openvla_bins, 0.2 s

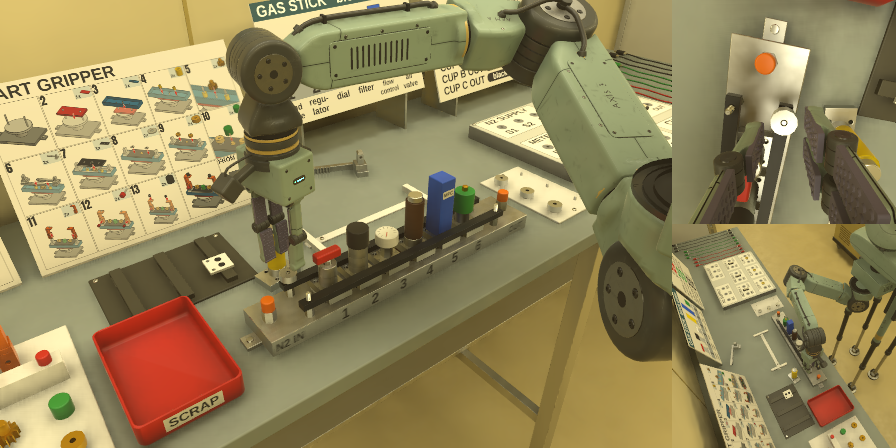R -67 34 723, 4 83 55, -71 -36 60, 31. Base. Camera 526, -4 -84 -55

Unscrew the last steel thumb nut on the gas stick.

128 137 134 128 128 129 66 128 128 128
